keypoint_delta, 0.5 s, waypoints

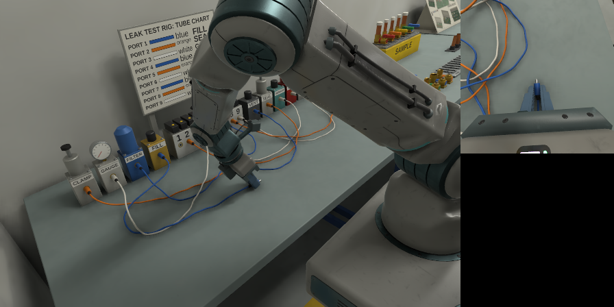R 2 488 638, 36 90 23, 54 0 -84, 12. Base. Camera 1353, -6 52 85, 99 12 0

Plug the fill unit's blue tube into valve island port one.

R488458508502501494491501514 B500500500
